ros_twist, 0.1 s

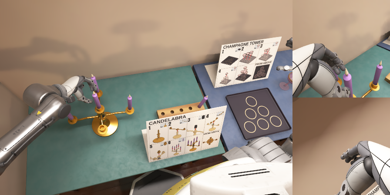R 317 -593 558, 86 51 -11, 51 -80 30, 104, tips 9 -10 133, 25 112 135, 7 113 135, -11 113 131. L 605 138 383, -23 -39 -89, -82 58 -4, 40, tips 14 -23 135, 26 -79 136, 7 -78 135, -11 -43 71. Base. Camera 185 171 1123, 36 -28 -89, -50 -86 7

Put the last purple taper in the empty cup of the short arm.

right_twist: {linear: {x: 0.000, y: 0.000, z: 0.000}, angular: {x: 0.00, y: 0.00, z: 0.00}}
right_gripper: {position: 0.104}
right_thumb: {thumb_x: 0.000, thumb_y: 0.000, thumb_z: 0.000}
right_index: {index_x: 0.000, index_y: 0.000, index_z: 0.000}
right_middle: {middle_x: 0.000, middle_y: 0.000, middle_z: 0.000}
right_ring: {ring_x: 0.000, ring_y: 0.000, ring_z: 0.000}
left_twist: {linear: {x: 0.025, y: 0.019, z: 0.147}, angular: {x: 0.00, y: 0.01, z: -0.04}}
left_gripper: {position: 0.040}
left_thumb: {thumb_x: 0.000, thumb_y: 0.000, thumb_z: 0.000}
left_index: {index_x: 0.000, index_y: 0.000, index_z: 0.000}
left_middle: {middle_x: 0.000, middle_y: 0.000, middle_z: 0.000}
left_ring: {ring_x: 0.000, ring_y: 0.000, ring_z: 0.000}
cmd_vel: {linear: {x: 0.000, y: 0.000}, angular: {z: 0.00}}
